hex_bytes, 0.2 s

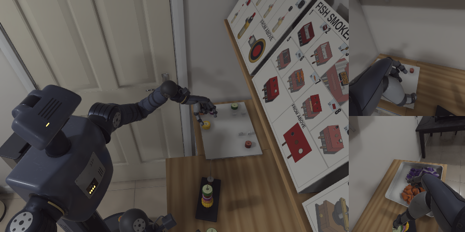R 12 791 230, 69 64 33, 19 28 -94, 96, tips 15 -12 123, 21 106 124, 4 106 125, -13 107 122, -28 104 102. L 79 859 805, 35 81 -48, -82 1 -58, 38, tips 15 -11 124, 15 -84 125, 6 -43 74, -10 -40 66, -21 -39 59. Base. Camera 1967, -6 72 70, 100 8 0

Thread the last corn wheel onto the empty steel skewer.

8008008008008008000008008008008008008008008008008008008008008008005E66C37D68E58076B99AF800800800800800800800800800800800800800800800800800800
